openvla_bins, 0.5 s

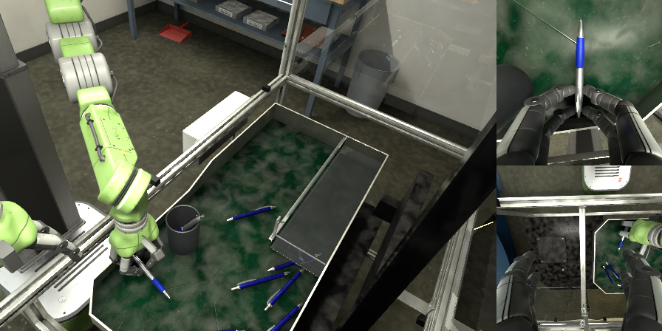R -302 160 481, -11 70 71, 54 -55 63, 126, tips 18 -74 147, 18 74 147, -18 74 147, -18 -74 147. L -241 213 804, -11 70 70, -70 45 -56, 10, tips 18 12 147, 18 -13 147, -18 -13 147, -18 13 146. Camera 1593, 11 -70 -71

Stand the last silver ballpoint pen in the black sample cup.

128 128 128 128 128 128 255 128 128 128 128 128 128 128 128 128 128 128 128 128 128 128 128 128 128 0 128 124 126 128 134 125 128 135 125 128 121 125
